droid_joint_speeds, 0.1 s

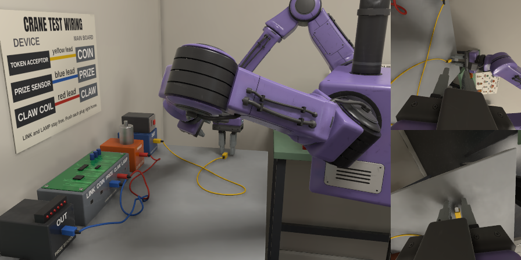R joints 149 6 13 115 -9 -43 120, 451 -185 19, 0 0 -100, -99 -11 0, 26. L joints 124 47 54 119 -19 -24 23, 461 -2 147, 14 -84 -52, -20 -54 82, 32. Torso joints 681. Base. Camera 31 923 433, 42 -86 -28, -90 -44 0

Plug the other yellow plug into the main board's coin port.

[-0.02, 0.11, 0.06, 0.00, -0.18, -0.05, 0.16, 0.73, 0.01, -0.01, 0.00, 0.00, 0.00, 0.00, 0.01, 0.66, -0.003, 0.000, 0.000, 0.00]
